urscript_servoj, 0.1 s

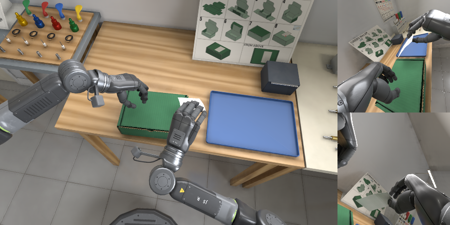R joints 35 34 -61 121 -60 -89 69, 510 -201 989, 81 -45 -37, 39 -6 92, 7, tips 16 33 124, 21 56 125, 4 56 125, -12 51 120, -27 55 109. L joints 79 24 -74 78 91 -53 -4, 557 -25 932, -11 -23 -97, -57 81 -13, 22, tips 16 -29 123, 21 -66 125, 4 -68 125, -12 -70 122, -27 -72 110. Torso joints 269. Base. Camera 213 -151 1528, 46 3 -89, 4 -100 -1
servoj([0.6122, 0.6002, -1.0614, 2.1175, -1.0445, -1.5599, 1.2065]) # right
rq_move(236) # right
set_thumb([0.016, 0.033, 0.124]) # right
set_index([0.021, 0.056, 0.125]) # right
set_middle([0.004, 0.056, 0.125]) # right
set_ring([-0.012, 0.051, 0.120]) # right
set_little([-0.027, 0.055, 0.109]) # right
servoj([1.3765, 0.4127, -1.2943, 1.3564, 1.5868, -0.9270, -0.0778]) # left
rq_move(196) # left
set_thumb([0.016, -0.029, 0.123]) # left
set_index([0.021, -0.066, 0.125]) # left
set_middle([0.004, -0.068, 0.125]) # left
set_ring([-0.012, -0.070, 0.122]) # left
set_little([-0.027, -0.072, 0.110]) # left
set_torso([0.269])
set_base([0.000, 0.000, 0.0000])

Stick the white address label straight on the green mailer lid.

servoj([0.6367, 0.4678, -1.1185, 1.9914, -1.1719, -1.5974, 1.1752]) # right
rq_move(237) # right
set_thumb([0.017, 0.034, 0.124]) # right
servoj([1.3769, 0.3868, -1.2686, 1.2473, 1.6582, -0.9854, -0.2115]) # left
rq_move(174) # left
set_thumb([0.015, -0.024, 0.124]) # left
set_index([0.021, -0.070, 0.126]) # left
set_middle([0.004, -0.069, 0.125]) # left
